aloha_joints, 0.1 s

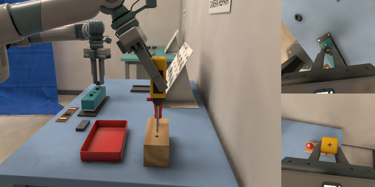R joints 104 53 -89 63 -99 74 -161, 809 -567 230, 52 -9 -85, -17 -99 0, 42. L joints 93 14 -85 93 93 -95 137, 591 -15 101, 0 0 -100, 85 -53 0, 29. Torso joints 570. Camera 695 -1205 402, 8 95 -30, 100 -9 0
[1.623, 0.242, -1.488, 1.626, 1.624, -1.662, 2.399, 0.22, 1.808, 0.933, -1.554, 1.094, -1.721, 1.295, -2.805, 0.33, 0.570]

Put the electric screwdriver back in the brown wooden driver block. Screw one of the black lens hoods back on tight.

[1.634, 0.188, -1.500, 1.597, 1.630, -1.649, 2.738, 0.00, 1.811, 0.932, -1.553, 1.095, -1.721, 1.298, -2.804, 0.25, 0.569]
